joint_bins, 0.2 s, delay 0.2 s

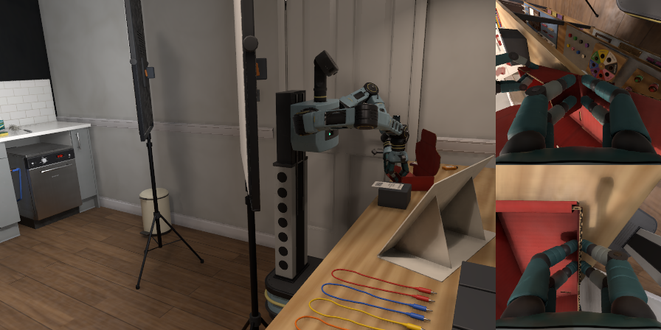R joints 100 10 -111 94 98 -69 -126, 427 26 864, 3 2 -100, -89 -46 -4, 0, tips 19 -5 130, 19 7 130, -19 6 130, -19 -6 130. L joints -33 115 -7 130 -8 15 74, 365 190 852, 24 -69 -68, -23 64 -73, 7, tips 18 12 131, 19 -11 131, -19 -10 131, -19 11 131. Torso joints 656. Base. Camera 742 -1769 1392, -52 82 -25, 85 53 -4

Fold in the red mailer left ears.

128 128 128 128 128 128 128 0 128 128 128 128 128 128 128 128 128 128 128 128 114 133 145 122 132 126 130 16 128 128 128 128 128 128 128 128 129 128 128 128 128 128 128 128
